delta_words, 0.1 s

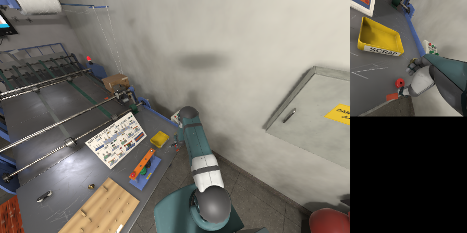R 12 943 616, 0 100 1, -18 -1 98, 48, tips 15 15 125, 24 78 125, 6 78 126. Base. Camera 993, 0 69 72, 100 0 0

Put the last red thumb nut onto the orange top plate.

R down 3 tipaway 0t500500500i500500500m500500499 B500500500
